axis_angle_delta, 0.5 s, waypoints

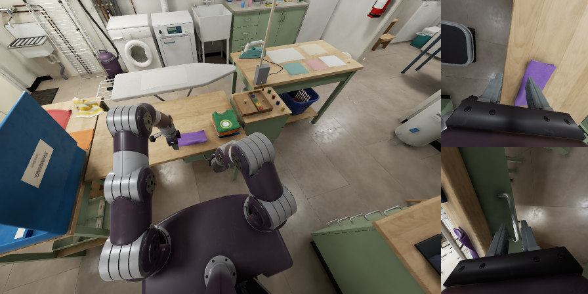R 503 -120 744, 67 0 -74, -74 0 -67, 28. L 559 87 931, 14 0 -99, 99 -1 14, 50. Base. Camera 11 -21 1642, 53 -16 -83, -29 -96 0

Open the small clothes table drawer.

right position: 2.9 0.0 -3.0
left position: 0.0 0.0 0.0
base: 0.0 0.0 0.0
